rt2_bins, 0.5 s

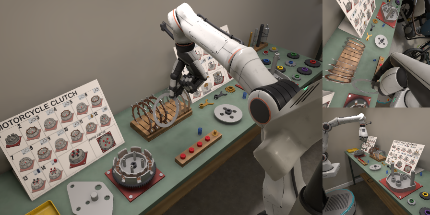R 603 109 1101, -11 51 -85, 9 -85 -52, 0, tips 21 57 176, 24 73 178, 9 64 89, -15 60 80, -31 59 73. Base. Camera -196 434 1727, 74 -25 -63, -33 -95 -1

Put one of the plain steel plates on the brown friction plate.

0 90 176 85 196 149 120 254 128 128 128 128 128 128 128 128 128 128 128 128 128 128 128 128 128 128
